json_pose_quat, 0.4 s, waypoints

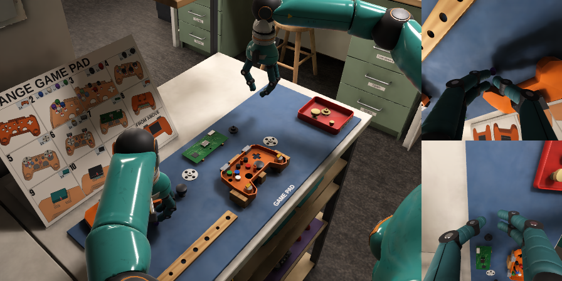R 627 -285 102, 0 0 -100, -99 -10 0, 19, tips 0 -19 146, 12 18 147, -12 17 147. L 578 189 46, 11 -16 -98, 66 75 -5, 2, tips 0 10 145, 12 -9 147, -12 -9 147. Base. Camera 147 525 720, 47 -58 -66, -78 -63 0
{"right": {"position": [0.627, -0.285, 0.102], "rotation": [0.000, -0.742, 0.670, 0.001], "gripper": 0.019, "thumb": [0.000, -0.019, 0.146], "index": [0.012, 0.018, 0.147], "middle": [-0.012, 0.017, 0.147]}, "left": {"position": [0.578, 0.189, 0.046], "rotation": [0.080, 0.347, 0.933, -0.058], "gripper": 0.002, "thumb": [0.000, 0.010, 0.145], "index": [0.012, -0.009, 0.147], "middle": [-0.012, -0.009, 0.147]}, "base": [0.000, 0.000, 0.000]}

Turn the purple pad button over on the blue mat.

{"right": {"gripper": 0.020}, "left": {"position": [0.577, 0.190, 0.041], "gripper": 0.003, "middle": [-0.012, -0.010, 0.146]}}
